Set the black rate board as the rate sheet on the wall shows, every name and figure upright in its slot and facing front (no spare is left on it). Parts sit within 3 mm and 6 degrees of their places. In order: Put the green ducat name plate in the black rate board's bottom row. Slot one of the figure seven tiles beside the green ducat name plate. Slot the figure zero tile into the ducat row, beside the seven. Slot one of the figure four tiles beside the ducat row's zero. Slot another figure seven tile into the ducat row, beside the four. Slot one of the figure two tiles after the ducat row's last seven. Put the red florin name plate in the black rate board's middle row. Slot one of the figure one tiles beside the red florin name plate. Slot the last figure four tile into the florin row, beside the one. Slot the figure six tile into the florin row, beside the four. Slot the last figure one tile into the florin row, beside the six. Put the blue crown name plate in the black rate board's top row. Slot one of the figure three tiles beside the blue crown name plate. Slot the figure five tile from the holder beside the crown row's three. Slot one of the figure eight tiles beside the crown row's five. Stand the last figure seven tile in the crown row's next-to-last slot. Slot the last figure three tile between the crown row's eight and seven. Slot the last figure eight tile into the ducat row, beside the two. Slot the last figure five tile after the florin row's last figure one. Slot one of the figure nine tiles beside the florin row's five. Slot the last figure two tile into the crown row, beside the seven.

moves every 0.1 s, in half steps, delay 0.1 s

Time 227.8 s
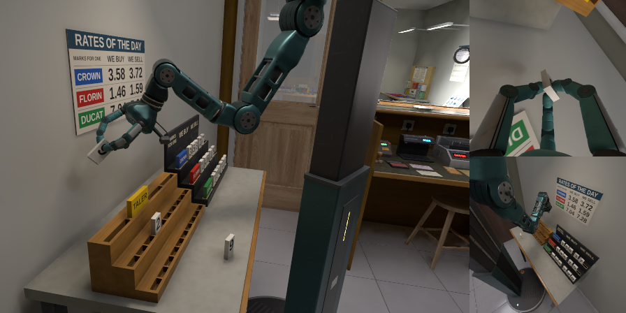C518 R421556436442556441499427432012t500487651i515509652m489506650e509542478

R471460643518468514500
R485466642518470514500
R499468640520472512500
R507466638520476510500
R515470636522482507500
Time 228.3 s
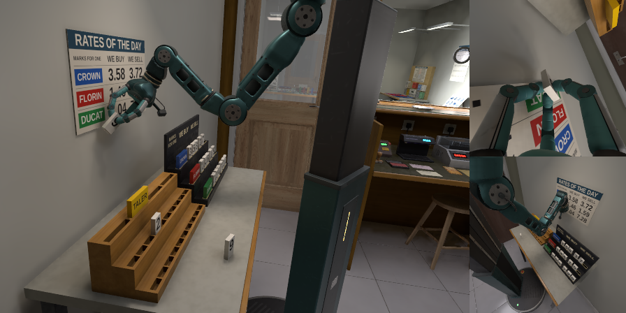C518 R416546473453561436526441424012t500487651i515509652m489506650e502540494

R519472636522486505500
R521474638522490504500
R523476640522492502500
R523472638524496499500
R523466634526498499500
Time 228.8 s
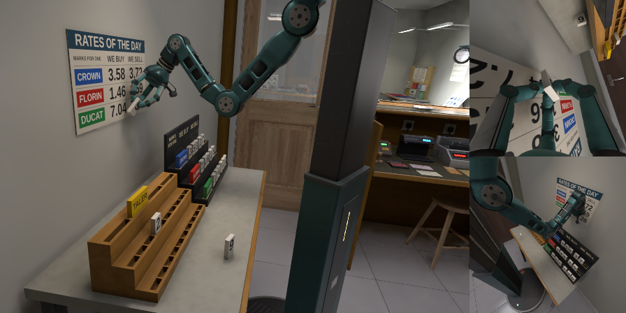C518 R421540509457571444537457418012t500487650i515509652m490506650e499536510

R525460629526500499500
R529458629526500497500
R539464627526500495500
R549478625528500493500
R561498617526500489500
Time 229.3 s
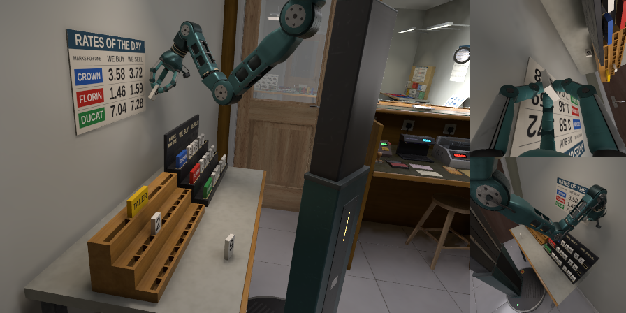C518 R430530543459583462537476410012t500487650i515509652m490506650e496529526

R572518608524500485500
R584538594520500482500
R596550578516498480500
R603560562514496480500
R607570552512496480500
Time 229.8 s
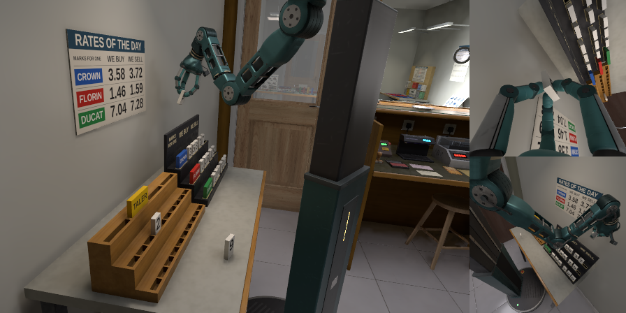C518 R451539569473593477535488407012t500487650i515509652m490506650e504530535

R603584544508498480500
R595600538506498482500
R583610532504496482500
R567612523504496484500
R548612515504498488500
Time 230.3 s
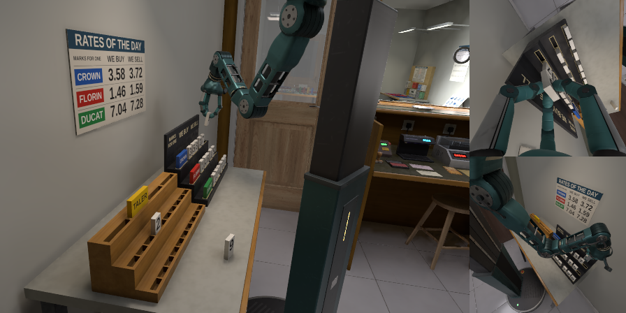C518 R477563580489598482536487408012t500487650i515509652m490506650e520541531

R532612507504498492500
R520600504
R508578502
R500550500
R498522500
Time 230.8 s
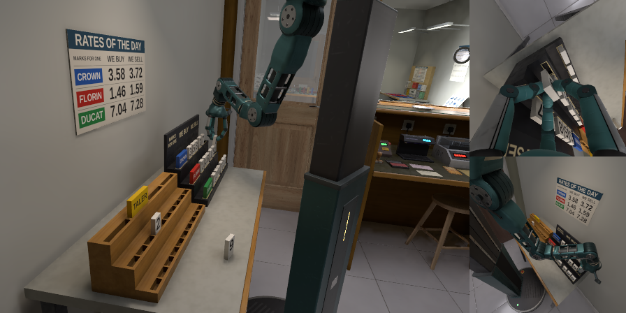C518 R483588581495598483537486408012t500487650i515509652m490506650e529547523

hold
R500500500
hold
R502502500502500496500
R502506500504502492500
R502508498506502492500
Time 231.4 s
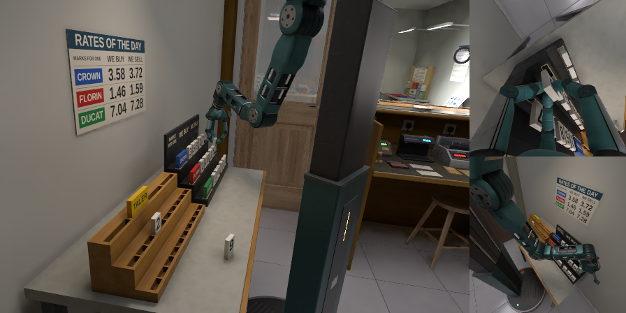C518 R483590581495599484537487408012t500487650i515509652m490506650e529547522

R502510498
R500512498
R500514498
R500514500
R500514502
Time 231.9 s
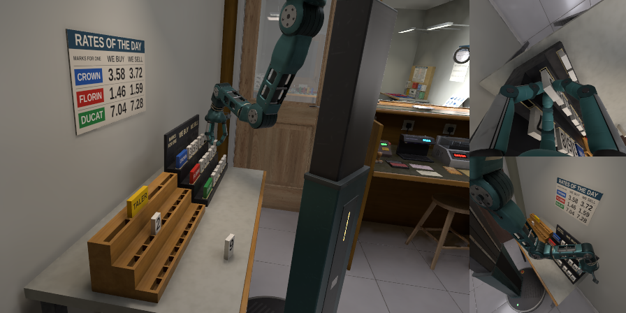C518 R483593581499599486535488407012t500487650i515509652m490506650e529547521

R500518502
R500520500
R502516500
hold
hold
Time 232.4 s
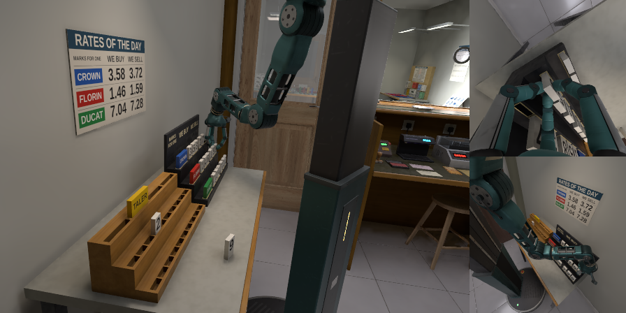C518 R483597581499599486535488407012t500487650i515509652m490506650e529548521

Ri489494495
R502502498t500499499i493496496m501499499
R502500498t500493501i500500499m494503501
R502494498t500489502i505503500m489506503
R502476500t500489503i506504501m489507503
R500456500m491505502
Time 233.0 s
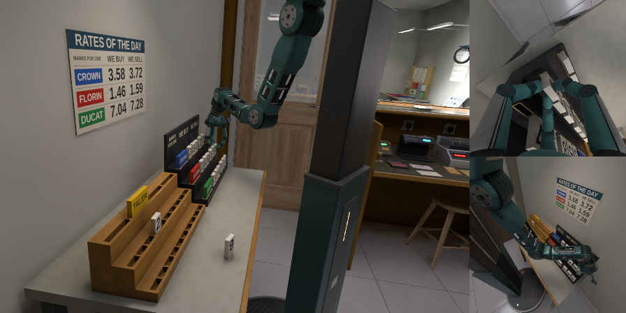C518 R484597581499599486535487407020t500481651i517510652m485509651e529548520

R498438492m496502501
R496430478500498502500t500500499m499500500
R485424452502496504500
R476424425502496506500
R468434399504496508500
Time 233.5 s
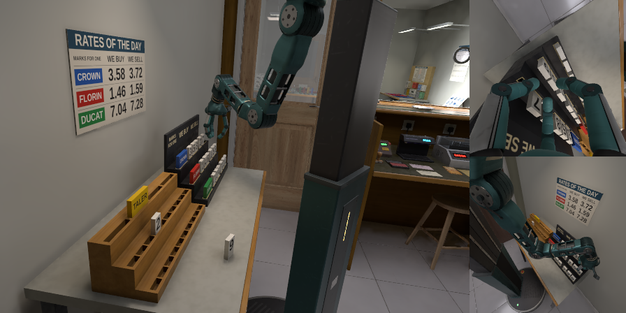C518 R482581577497599487537489408034t500475652i522513653m478513652e528548520

R463446383504496510500t500500501
R463456377504496508500
R463460379502496508500
R459466379502496510500
R455470377502496510500
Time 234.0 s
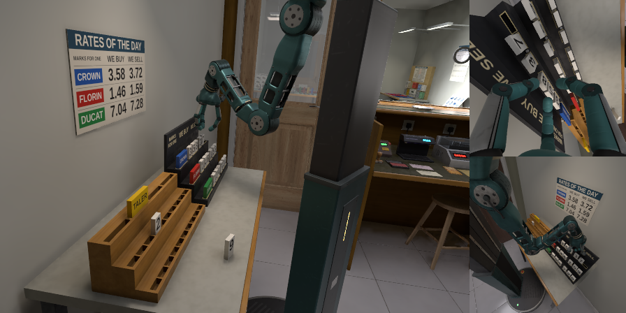C518 R473567548490599492541497409034t500475653i522513653m478513652e529551508

R455474373504496510500
R457478369504496510500
R463484365502496510500
R469490361502496510500
R475498363502496512500
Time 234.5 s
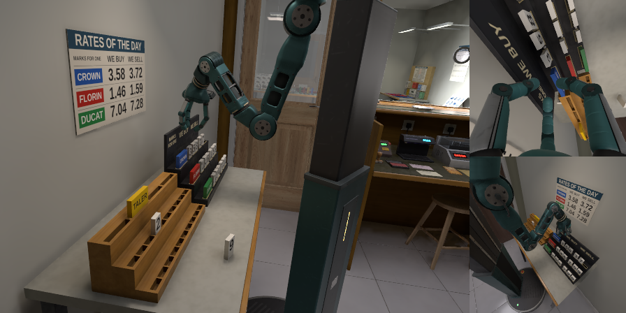C518 R462561515481598496543505410034t500475653i522513653m478513652e528551497

R479508366500494510500
R483516368498494508500
R485524368498496508500
R493532370496496508500
R499540372496496506500
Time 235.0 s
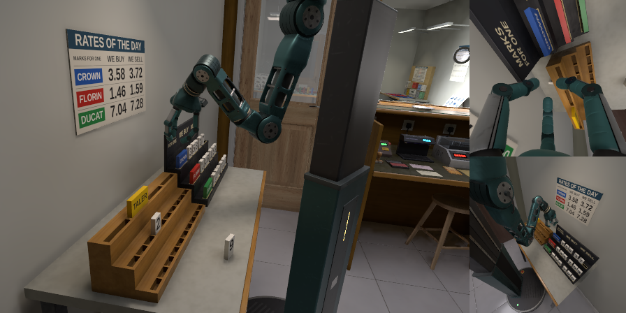C518 R457563480472596497546511412034t500475653i522513653m478513652e528551486

R507546372498496506500
R509550374498496506500
R509552376498498506500
R505552378500502504500
R499552376500504498500
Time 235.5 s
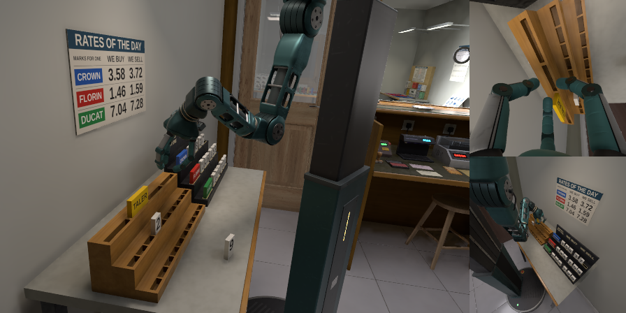C518 R458575446467594496548513413034t500475653i522513653m478513652e529549476

R493552378500508494500
R488548394500514490500
R482540414502518486500
R485536444502516484500
R491536470502512488500
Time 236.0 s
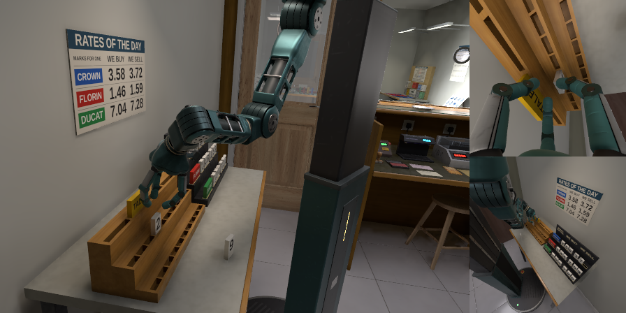C518 R456588418472596501539513409034t500475653i522513653m478513652e518537455

R500538490500508492500
R502534498
R502524500500500500500
hold
hold
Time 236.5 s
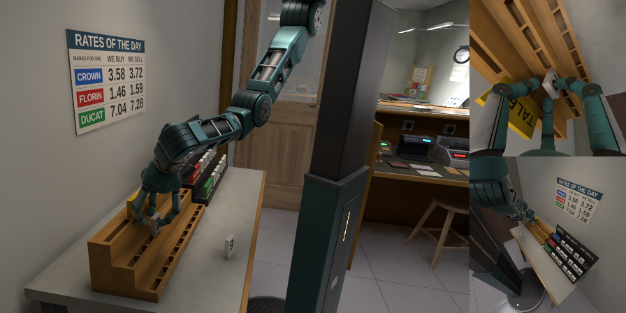C518 R456596414478597504534511407034t500475653i522513653m478513652e513530447

hold
R506498506
R510496508
hold
R502498502
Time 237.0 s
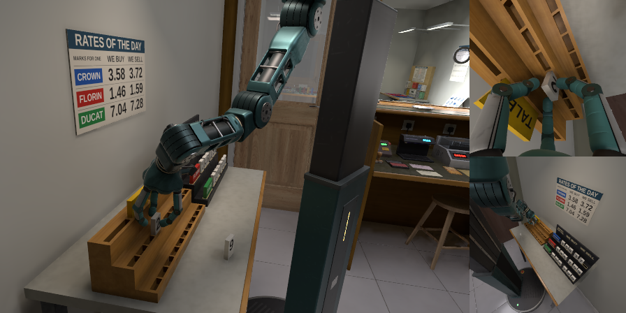C518 R457596414478597504534512407034t500475653i522513653m478513652e514531448

hold
hold
R500500500t500504500i497498500m502499500
Rt500509500i492496500m507496500
Rt500512500i489494500m510494500
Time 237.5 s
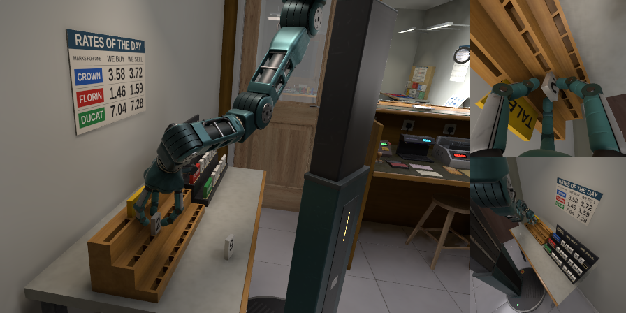C518 R457596414478597504535512407033t500476653i521512653m478513652e514532449

Rt500506500i493496500m510494500
Rt500503500i499499500m505497500
Rt500503499i496498498m502499499
Rt500507497i491495495m505497496
Rt500509496i486492493m509495495
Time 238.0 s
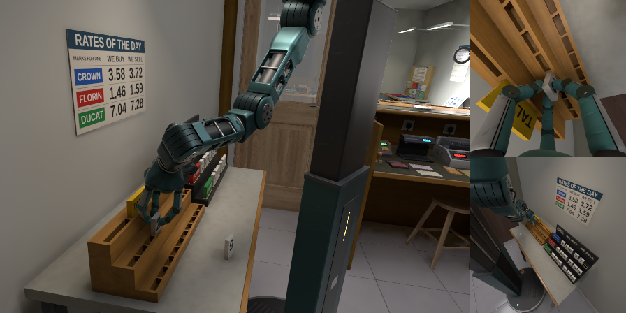C518 R457596414478597504535512407016t500485653i516509654m486508653e514532449

R500498500t500510495i485492493m511494494
R500488500
R502478498
R500470500
R498464504498498502500
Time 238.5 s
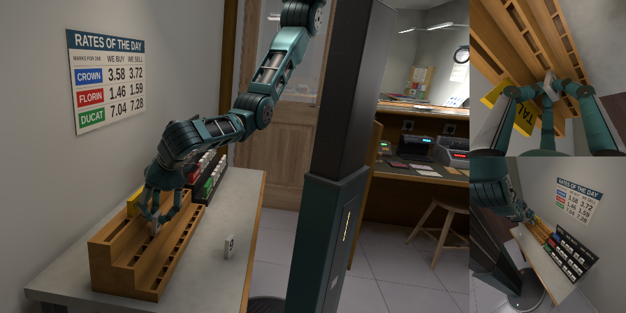C518 R458594414478597504535511407011t500489652i516509654m490506651e515532449

R502458520496488506500
R509454538492476510500
R512446568492474516500
R512436592494478518500
R504432606498484518500
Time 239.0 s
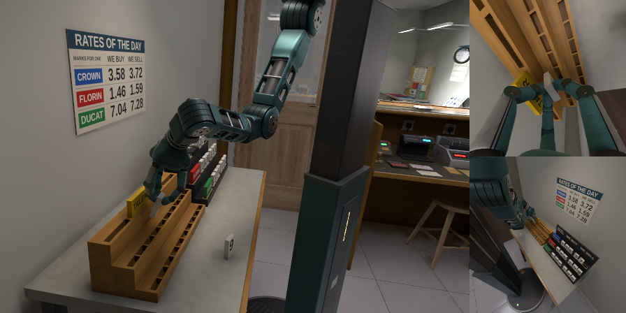C518 R458582421471596496546510412009t500491651i516509654m492505650e522542460

R491434612498490518500
R477438617500496518500
R471440621502500518500
R469444623502504518500
R469448625502504516500
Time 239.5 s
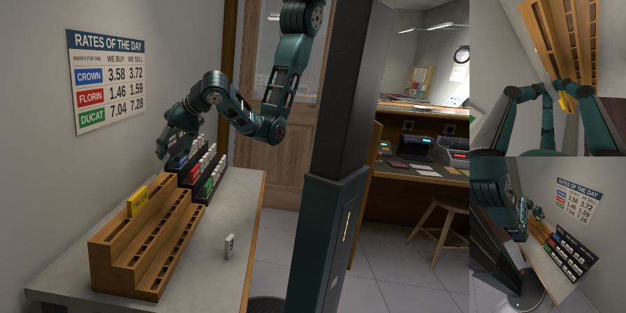C518 R455565450457590491551516415009t500491651i516509654m492505650e530550479

R471452625502504514500
R477456625502506514500
R483458626504506512500
R489460630506506510500
R497466632506506506500
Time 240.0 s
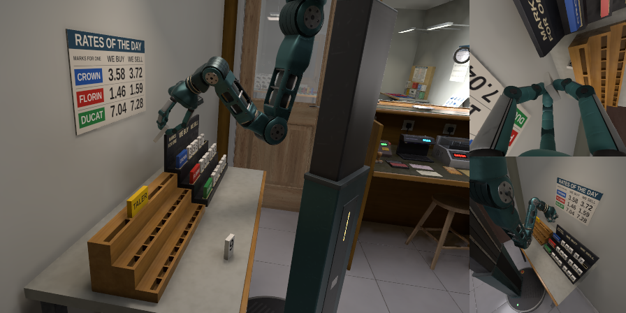C518 R448553483446584494545523414009t500491651i516509654m492505650e533552489

R505474630504508502500
R513476632504508496500
R519478636504506494500
R523480636504506492500
R523482634504508490500
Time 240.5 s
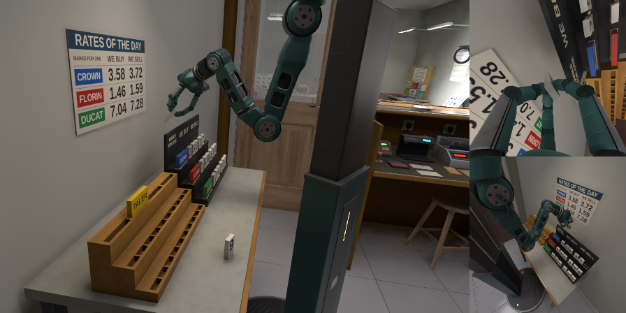C518 R450546518446584500541526413009t500491651i516509654m492505650e530552497

R525482633502508486500
R531482633502508484500
R539490631502508480500
R547502631499510476500
R551522625497510472500
